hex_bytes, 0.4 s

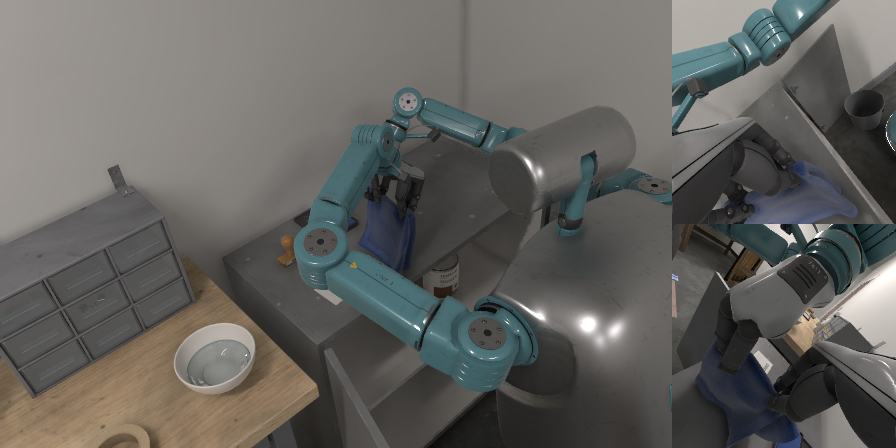R 1 789 1110, -13 99 -10, -69 -16 -70, 3, tips 16 32 125, 22 50 126, 5 51 126. L 66 790 1046, -11 99 -11, -69 -16 -70, 2, tips 14 -33 125, 21 -51 126, 2 -51 124. Camera 1735, -7 61 79, 99 12 0

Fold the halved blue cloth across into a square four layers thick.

80B4D18FB7D280F80CFFF8008008008008008008008008008014C790B7DF802806FFF800800800800800800800800800
